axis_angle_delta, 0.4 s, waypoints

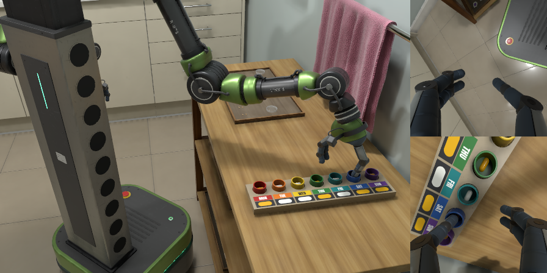R 172 -768 804, 1 5 -100, 17 98 5, 75, tips 0 -47 146, 12 46 147, -12 46 147. L 188 236 687, 34 5 -94, -93 -14 -34, 49, tips 0 34 146, 12 -33 147, -12 -33 147. Base. Camera -734 -982 1482, 67 49 -55, 58 -81 -3

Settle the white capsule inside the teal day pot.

right position: 0.3 0.0 1.1; gripper: 7.6; thumb: 0.0 0.0 0.0; index: 0.0 0.0 0.0; middle: 0.0 0.0 0.0
left position: 0.0 0.0 0.0; rotation: -0.98 -0.18 0.01 0.1; gripper: 4.9; thumb: 0.0 0.0 0.0; index: 0.0 0.0 0.0; middle: 0.0 0.0 0.0
base: 0.0 0.0 0.0
